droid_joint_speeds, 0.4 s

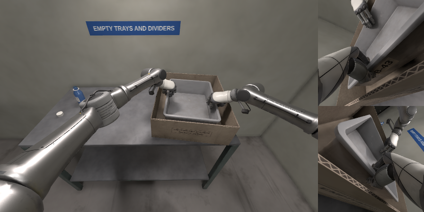R joints 45 66 -46 97 88 -42 -52, 722 -335 90, 44 -5 -89, 26 96 8, 0, tips 17 41 134, 28 55 136, 5 58 136, -11 60 131. L joints 76 12 -55 43 87 -47 -65, 847 -79 90, 43 -7 -90, 1 100 -7, 0, tips 17 -41 133, 25 -55 135, 7 -58 135, -11 -61 131. Torso joints 657. Camera 141 -3 603, 75 -1 -66, -1 -100 0

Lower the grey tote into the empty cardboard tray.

[0.01, 0.00, -0.01, 0.01, -0.02, -0.01, 0.03, 0.97, -0.001, -0.016, 0.003, 0.002, 0.015, 0.003, -0.002, 0.010, 0.003, 0.000, 0.010, 0.001, 0.00, -0.01, -0.01, 0.01, -0.02, 0.00, 0.03, 0.97, -0.001, 0.014, 0.003, 0.000, -0.014, 0.003, 0.000, -0.010, 0.002, 0.000, -0.010, 0.001, 0.000]
